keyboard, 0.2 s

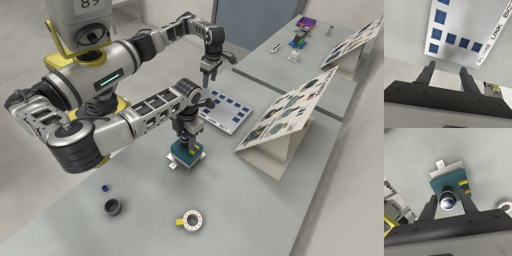R 5 561 425, 0 100 1, 68 1 -73, 51. L 108 558 752, 0 100 0, -57 0 -82, 58. Base. Camera 665, 4 76 65, 100 -5 0

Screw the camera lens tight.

R> x3
